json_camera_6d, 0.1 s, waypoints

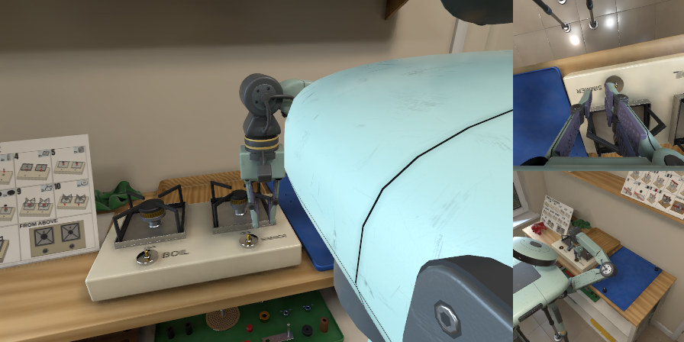R 15 92 582, 3 92 39, -100 4 -1, 21. Base. Camera 443, -4 -92 -39
{"arm": {"position": [0.015, 0.092, 0.582], "rotation": [0.027, 0.391, -0.920, -0.999, 0.042, -0.011], "gripper": 0.021}, "base": [0.000, 0.000, 0.000]}

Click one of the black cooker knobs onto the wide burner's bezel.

{"arm": {"position": [0.070, 0.087, 0.589], "rotation": [-0.264, 0.385, -0.884, -0.964, -0.071, 0.257], "gripper": 0.021}, "base": [0.000, 0.000, 0.000]}
